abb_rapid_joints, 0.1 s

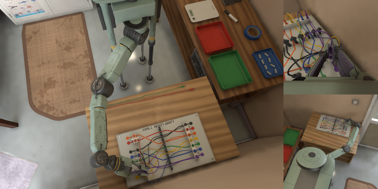R joints 51 77 -66 48 -60 73 -69, 939 -150 79, 46 74 -50, 85 -53 0, 7. Torso joints 590. Base. Camera 851 -136 1038, -31 8 -95, 26 96 0
MoveAbsJ [50.9,77.3,-66.3,48.4,-60.2,73.3,-69.5], vmax, fine, tool0;
g_MoveTo 7.2;
Set_torso [589.8];
Set_base [0.0,0.0,0.0];

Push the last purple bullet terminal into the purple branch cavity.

MoveAbsJ [50.9,77.2,-66.3,48.4,-60.2,73.3,-69.6], vmax, fine, tool0;
g_MoveTo 0.0;
